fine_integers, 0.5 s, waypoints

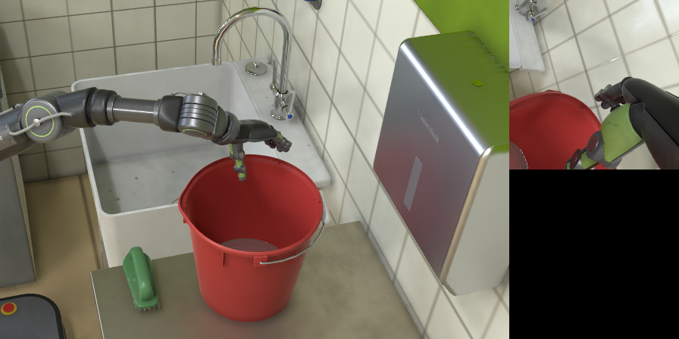R 660 -342 1178, 29 -22 -93, 85 50 15, 83, tips 16 -2 113, 25 100 110, 7 102 114, -11 102 110, -29 98 91. Camera 239 -1465 2267, 25 69 -68, 95 -29 6
66001,-34202,117803,14077,23919,-571,8350,1613,-186,11336,2505,10024,10968,652,10223,11433,-1147,10192,10995,-2932,9755,9085

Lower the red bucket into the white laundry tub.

69764,-31792,117575,13326,23241,536,8350,1608,-176,11338,2508,10018,10970,655,10218,11435,-1146,10184,10997,-2933,9750,9088
